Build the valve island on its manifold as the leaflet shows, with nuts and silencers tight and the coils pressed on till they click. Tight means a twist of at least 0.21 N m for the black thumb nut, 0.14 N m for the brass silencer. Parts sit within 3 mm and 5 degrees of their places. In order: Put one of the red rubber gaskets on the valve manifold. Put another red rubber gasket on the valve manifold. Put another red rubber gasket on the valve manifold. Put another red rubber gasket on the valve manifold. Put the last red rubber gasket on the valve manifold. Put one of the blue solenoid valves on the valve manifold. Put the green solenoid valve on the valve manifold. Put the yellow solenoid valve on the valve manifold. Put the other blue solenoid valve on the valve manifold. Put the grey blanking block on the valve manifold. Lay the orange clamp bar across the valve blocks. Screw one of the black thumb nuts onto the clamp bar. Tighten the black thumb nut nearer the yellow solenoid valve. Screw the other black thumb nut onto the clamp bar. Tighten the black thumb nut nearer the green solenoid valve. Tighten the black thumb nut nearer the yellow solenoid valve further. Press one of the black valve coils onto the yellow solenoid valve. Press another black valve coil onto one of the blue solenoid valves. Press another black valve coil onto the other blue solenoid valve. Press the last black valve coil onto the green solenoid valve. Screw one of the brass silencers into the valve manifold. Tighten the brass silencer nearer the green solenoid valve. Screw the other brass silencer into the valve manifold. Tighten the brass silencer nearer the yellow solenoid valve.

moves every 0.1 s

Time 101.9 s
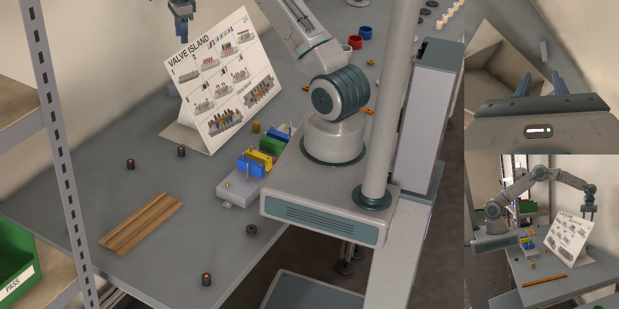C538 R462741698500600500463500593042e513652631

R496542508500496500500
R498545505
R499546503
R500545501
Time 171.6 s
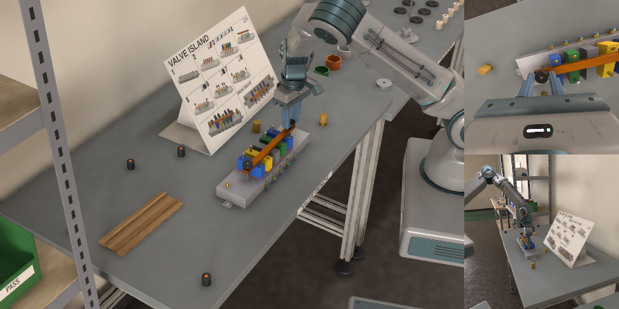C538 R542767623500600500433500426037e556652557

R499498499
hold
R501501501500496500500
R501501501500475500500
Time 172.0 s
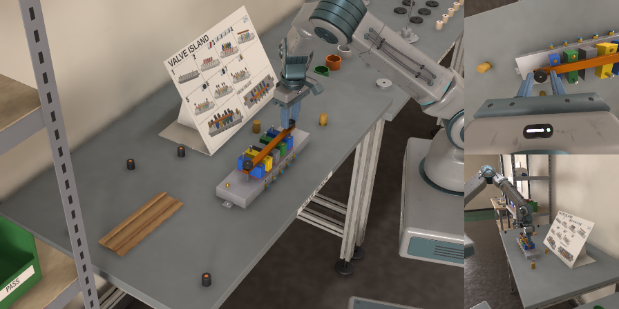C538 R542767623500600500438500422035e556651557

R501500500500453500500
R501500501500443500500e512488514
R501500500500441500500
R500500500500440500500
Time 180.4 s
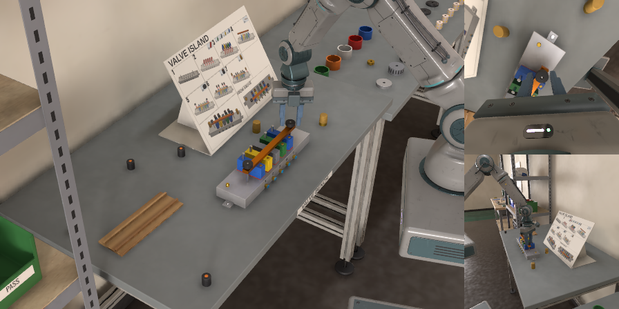C538 R542767623500600500599500515035e573640576

R500499500500441500500
R500500500500440500500
R500500501500440500500
R500500500500441500500
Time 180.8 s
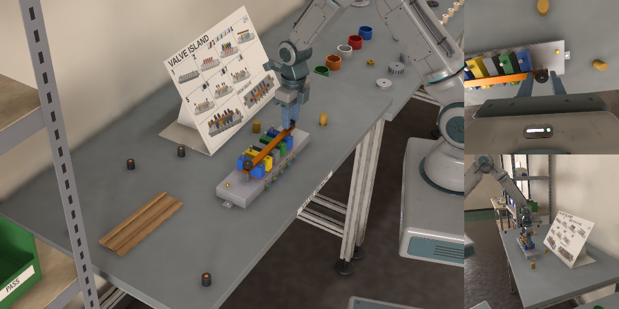C538 R542767623500600500551500586035e579638584

R500500500500441500500
R500500500500441500500
R500500500500441500500
R500500500500441500500e511501513
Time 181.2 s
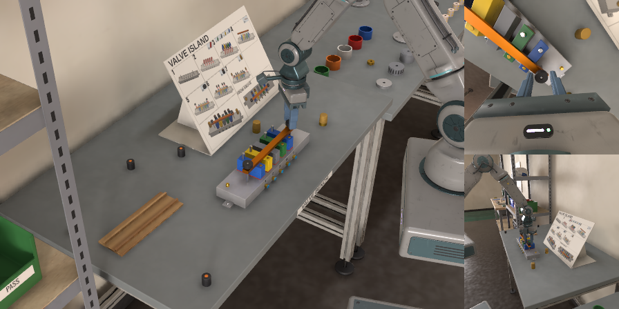C538 R542767623500600500477500597035e585638591

R500500499500441500500
R500500499500441500500
R501500500500441500500
R501500500500441500500
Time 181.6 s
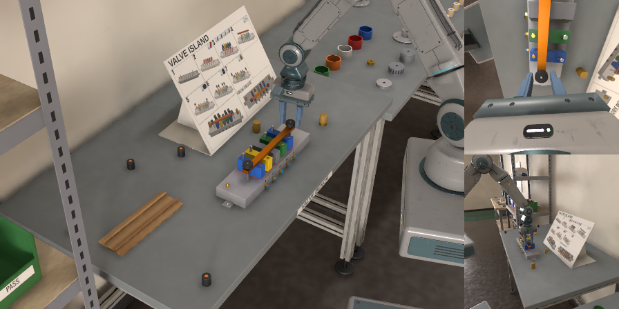C538 R542767623500600500406500534035e591639597

R500501500500440500500
R500501500500440500500
R501500500500441500500
R501500500500441500500
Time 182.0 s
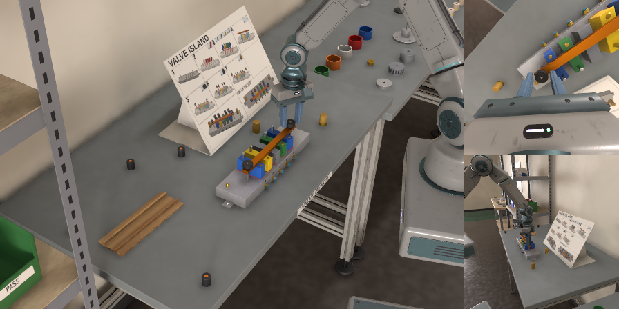C538 R542767623500600500415500448035e597641604

R500500499500441500500
R500500500500445500465
R501500500499465500500
R500500500
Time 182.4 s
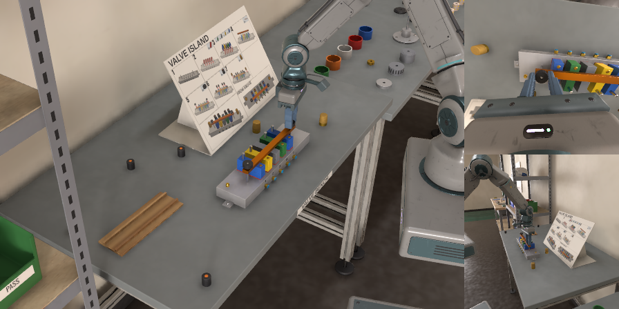C538 R542767623500600500463500407026e603645611

hold
R500500500500504500500
R500500500500525500500
R500500499500547500500
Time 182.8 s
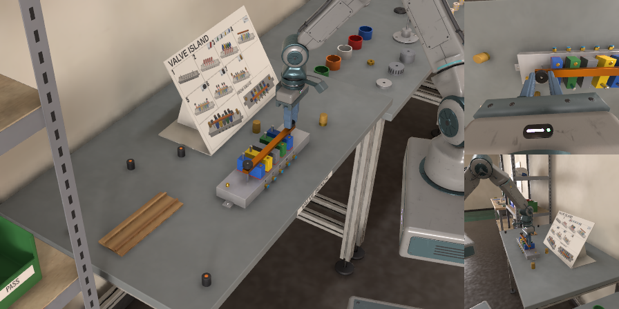C538 R542767623500600500441500419026e602644610

R500500500500558500500
R500500500500559500500
R500500500500559500500
R500500500500560500500
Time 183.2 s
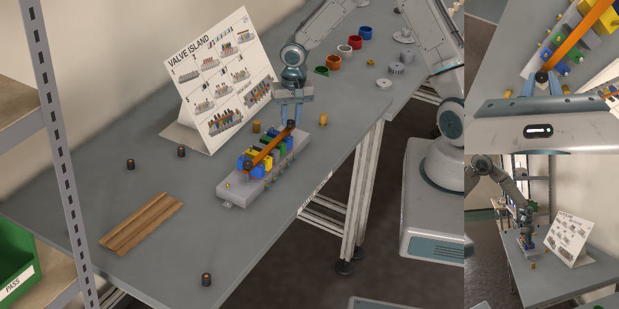C538 R542767623500600500402500483026e596641603

R499500500500560500500
R499500500501559500500
R500499500501559500500
R500499500500560500500
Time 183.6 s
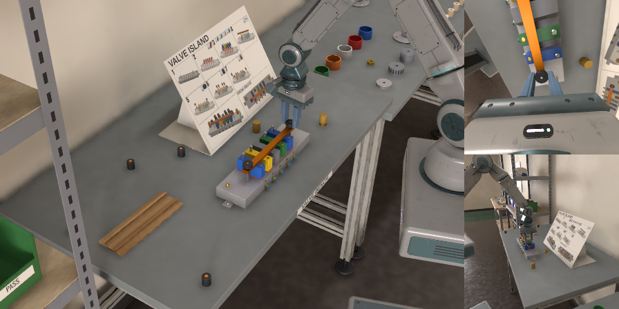C538 R542767623500600500432500573026e589639595

R500499500500560500500
R500499500500559500500
R500499500500559500500
R500499500501559500500
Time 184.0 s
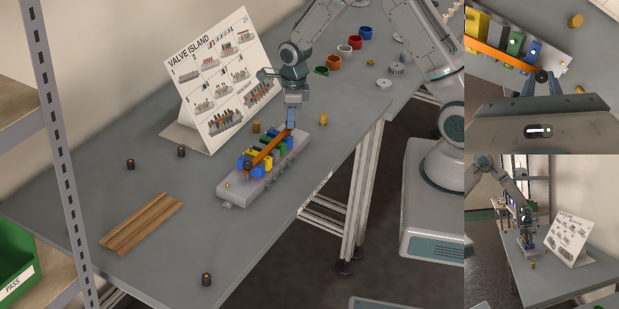C538 R542767623500600500503500600026e583638588

R500499500501559500500
R500499500500560500500
R500499500500560500500
R500499500500559500500
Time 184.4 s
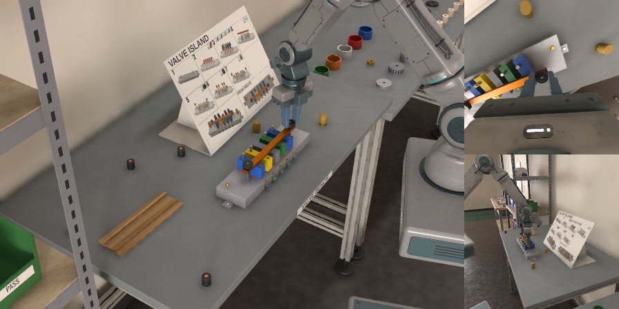C538 R542767623500600500586500552026e577638581

R500499500500559500500
R500499500500559500500
R500499500500559500500
R500499499500560500500
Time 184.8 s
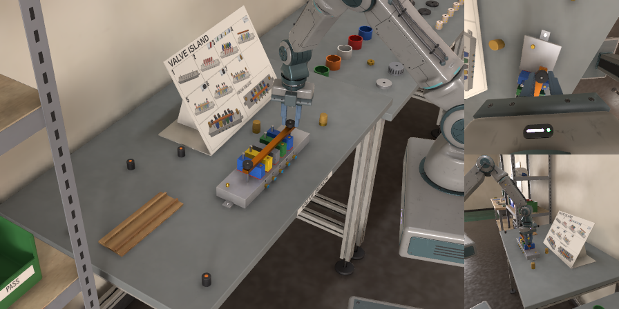C538 R543767623500600500594500467026e571640574

R500499499500560500500
R499499499500559500500
R499499499500559500500e483511479
R499499499500560500500
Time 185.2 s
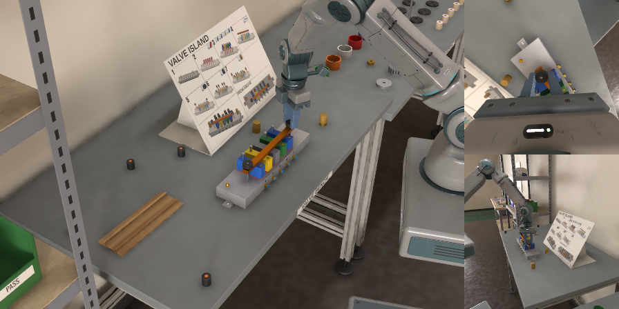C538 R543767623500600500535500406026e564644566

R499499499500560500500
R499498499500557500500
R500498499500537500500
R501499499
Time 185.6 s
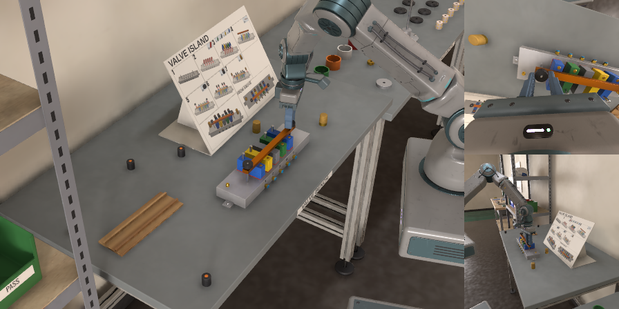C538 R542767623500600500473500404028e558649560

R501499499500503500500
hold
R501499499500504500500
R501499498500524500500
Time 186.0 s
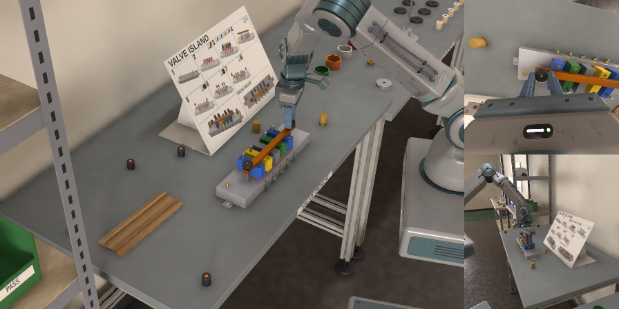C538 R542767623499600500465500406027e558649560

R501499498500542500500
R501500498500533499500
hold
R501500498499503500500
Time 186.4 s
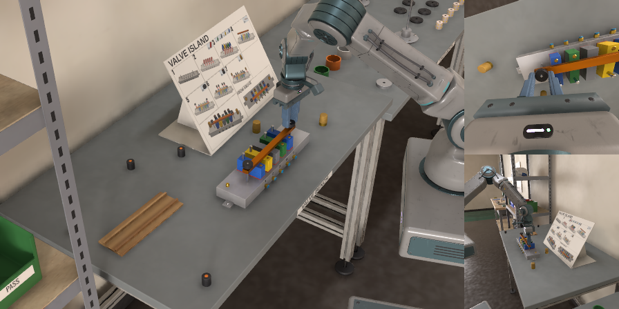C538 R542767623500600501434501425027e555652556

hold
R501500498499501500510
R501500498499501500507
hold
hold
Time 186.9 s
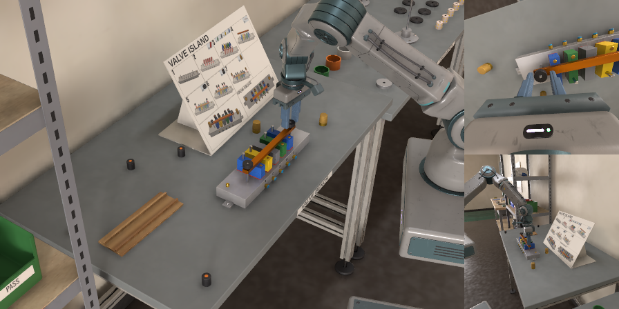C538 R542766622500600500433500426034e556652556

hold
hold
R500491500500499500500
R500483499500496500500
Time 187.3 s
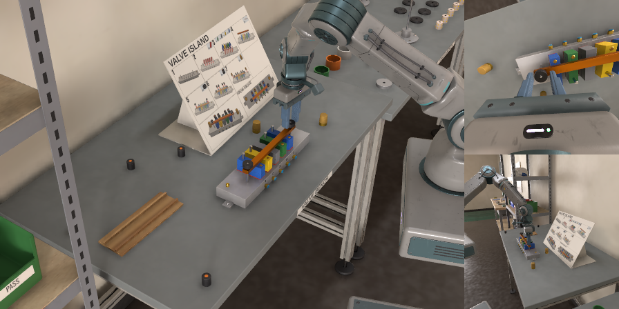C538 R542765623500600500433500426034e556651556

R498483497500487500500
R496489494500477500505
R493494490500465500500
R492497488500456500500
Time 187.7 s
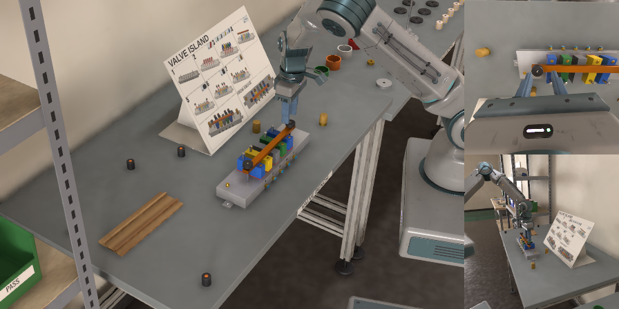C538 R541760620500600500461500408039e560645555

R492499487500453500500
R492500488500452500500
R492500488500452500500
R492500487500452500500
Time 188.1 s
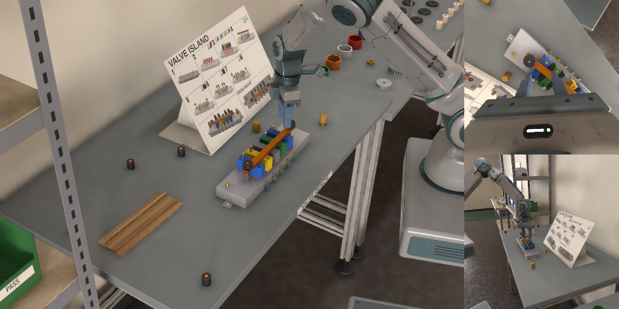C538 R538760615500600500522500402039e565641557

R492500487500452500500
R492500487500452500500
R492500488500452500500
R491500487500452500500
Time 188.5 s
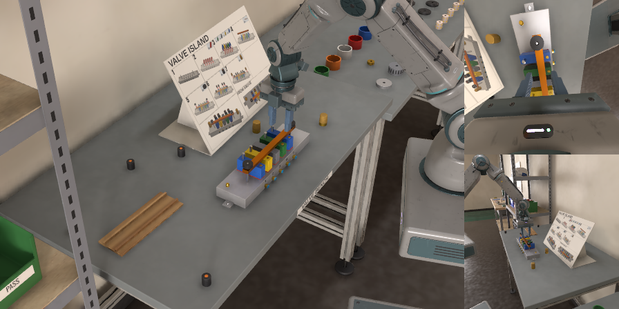C538 R534760610500600500581500441039e569637560

R491499488500452500500
R492500487500452500500
R492500487500452500500
R492500487500452500500
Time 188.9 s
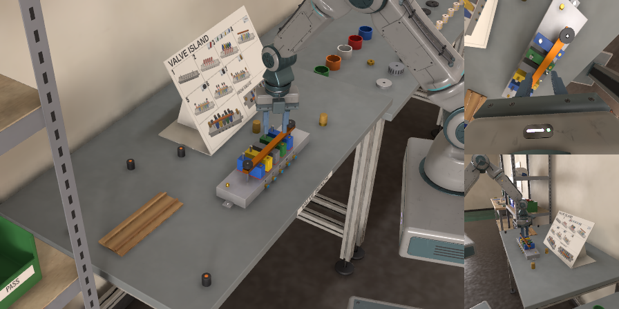C538 R530760604500600500598500518039e572635563

R491500487500452500500
R492500488500452500500
R492500488500452500500
R492500487500452500500
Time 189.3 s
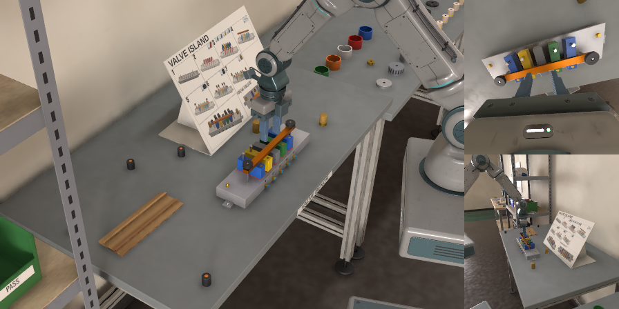C538 R526760598500600500562500578039e574634566

R492500487500452500500
R492500488500452500500e502500505
R492500488500452500500
R492500487500452500500
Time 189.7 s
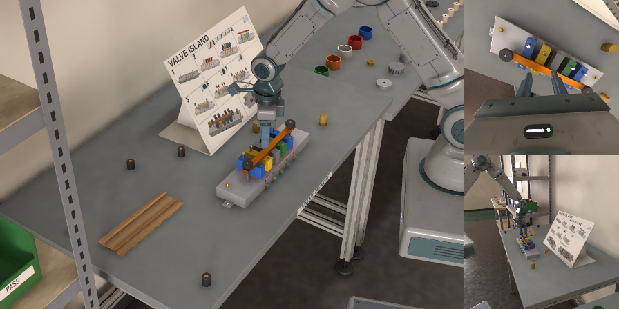C538 R523760593500600500495500600039e575634569

R492500487500452500500
R492500488500452500500
R491500488500452500500
R491500487500452500500
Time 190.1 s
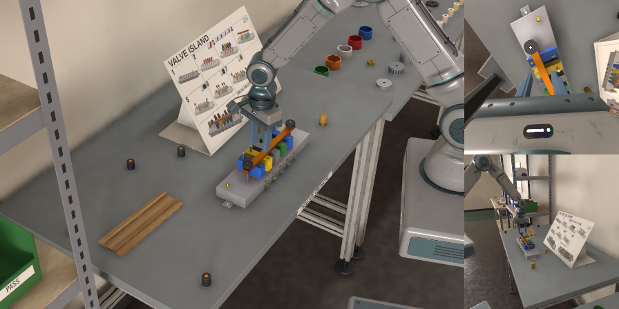C538 R519760587500600500431500572039e576635573

R492500487500452500500
R492500487500452500500
R492500487500453500500
R492500488500453500500
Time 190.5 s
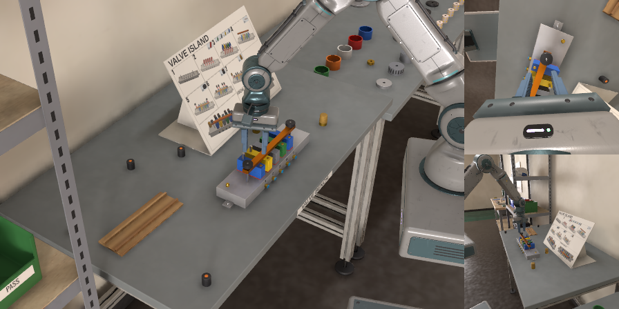C538 R516760582500600500402500517039e576637577

R492500488500453500500
R492501488500454500500
R493505490500462500500
R495510493500473500500
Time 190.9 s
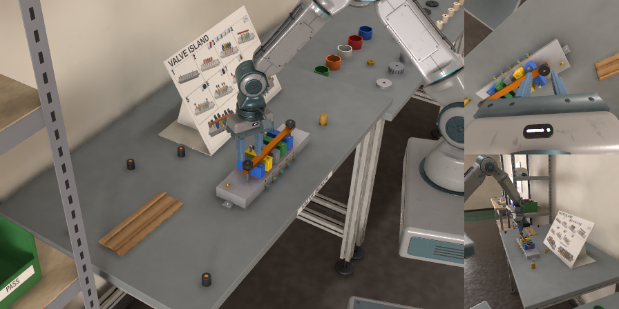C538 R512761577500600500415500447039e575640582

R497514496500485500500
R499516498
R500512499
R501505500500500500461
